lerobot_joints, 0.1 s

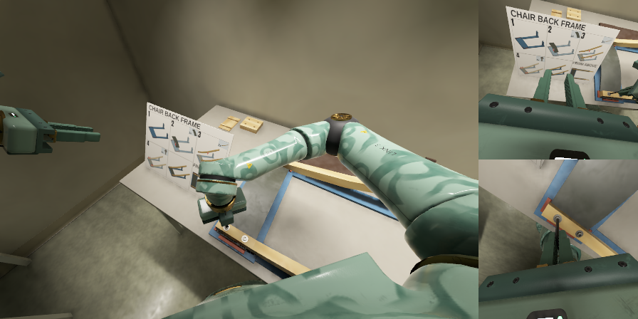R joints 80 18 -97 119 -141 106 65, 310 -23 138, -1 0 -100, 8 -100 0, 5. L joints 95 75 -80 117 -97 57 -23, 502 252 362, 52 -55 -65, -74 -67 -2, 24. Torso joints 373. Base. Head -14 49. Camera 130 -19 607, 64 -16 -75, -25 -97 0
{"right_j1.pos": 80.1, "right_j2.pos": 17.6, "right_j3.pos": -96.7, "right_j4.pos": 119.2, "right_j5.pos": -141.3, "right_j6.pos": 106.0, "right_j7.pos": 64.6, "right_grip.pos": 5, "left_j1.pos": 94.7, "left_j2.pos": 75.1, "left_j3.pos": -80.3, "left_j4.pos": 116.8, "left_j5.pos": -96.5, "left_j6.pos": 57.3, "left_j7.pos": -23.4, "left_grip.pos": 22, "t1.pos": 372.6, "forward.pos": 0.0, "left.pos": 0.0, "turn_left.pos": 0.0, "pan.pos": -14.2, "tilt.pos": 48.7}

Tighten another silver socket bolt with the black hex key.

{"right_j1.pos": 79.0, "right_j2.pos": 17.7, "right_j3.pos": -95.5, "right_j4.pos": 119.1, "right_j5.pos": -142.5, "right_j6.pos": 107.5, "right_j7.pos": 70.4, "right_grip.pos": 0, "left_j1.pos": 94.7, "left_j2.pos": 75.1, "left_j3.pos": -80.3, "left_j4.pos": 116.8, "left_j5.pos": -96.5, "left_j6.pos": 57.3, "left_j7.pos": -23.4, "left_grip.pos": 22, "t1.pos": 372.6, "forward.pos": -0.2, "left.pos": -0.1, "turn_left.pos": 0.0, "pan.pos": -14.3, "tilt.pos": 48.7}
